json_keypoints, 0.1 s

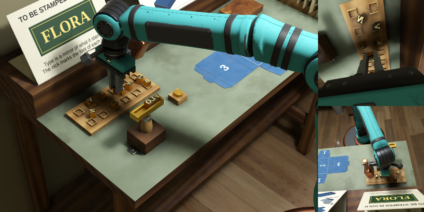R 750 -28 63, 0 0 -100, 94 -34 0, 16. Base. Camera 218 947 1059, 27 -67 -69, -91 -41 3
{"arm": {"points": [749.6, -28.4, 183.1, 733.0, -22.5, 63.1, 766.7, -34.5, 63.1]}, "base": [0.0, 0.0, 0.000]}

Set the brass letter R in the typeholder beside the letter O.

{"arm": {"points": [731.8, -13.3, 238.8, 722.7, -10.1, 118.7, 741.6, -16.8, 118.8]}, "base": [0.0, -0.2, 0.000]}
